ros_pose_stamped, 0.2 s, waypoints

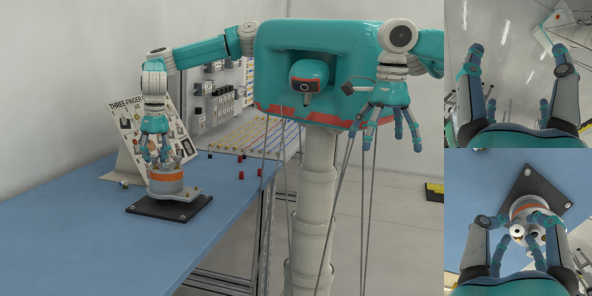R 461 -263 147, -1 -1 -100, -22 98 -1, 41, tips 0 -27 124, 27 0 123, 0 27 124, -27 0 123. L 337 367 305, 0 0 -100, 0 -100 0, 126, tips 0 73 123, 73 0 123, 0 -73 123, -73 0 123. Base. Camera 1255 792 536, -69 -68 -26, -71 71 3
right_pose: {position: {x: 0.4605, y: -0.2629, z: 0.1469}, orientation: {x: 0.108, y: -0.994, z: 0.006, w: 0.004}}
right_gripper: {position: 0.0411}
right_thumb: {thumb_x: 0.0000, thumb_y: -0.0274, thumb_z: 0.1236}
right_index: {index_x: 0.0270, index_y: 0.0000, index_z: 0.1230}
right_middle: {middle_x: 0.0000, middle_y: 0.0270, middle_z: 0.1235}
right_ring: {ring_x: -0.0273, ring_y: 0.0000, ring_z: 0.1233}
left_pose: {position: {x: 0.3374, y: 0.3666, z: 0.3048}, orientation: {x: 1.000, y: 0.000, z: 0.000, w: 0.000}}
left_gripper: {position: 0.1261}
left_thumb: {thumb_x: 0.0000, thumb_y: 0.0727, thumb_z: 0.1231}
left_index: {index_x: 0.0728, index_y: 0.0000, index_z: 0.1231}
left_middle: {middle_x: 0.0000, middle_y: -0.0728, middle_z: 0.1231}
left_ring: {ring_x: -0.0728, ring_y: 0.0000, ring_z: 0.1231}
base: {forward: 0.0000, left: 0.0000, turn_left: 0.000}

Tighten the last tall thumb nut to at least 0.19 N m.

right_pose: {position: {x: 0.4611, y: -0.2629, z: 0.1478}, orientation: {x: 0.360, y: -0.933, z: 0.005, w: 0.001}}
right_gripper: {position: 0.0409}
right_index: {index_x: 0.0272, index_y: 0.0000, index_z: 0.1230}
right_middle: {middle_x: 0.0000, middle_y: 0.0269, middle_z: 0.1235}
right_ring: {ring_x: -0.0280, ring_y: 0.0000, ring_z: 0.1233}
base: {forward: 0.0000, left: -0.0001, turn_left: 0.000}
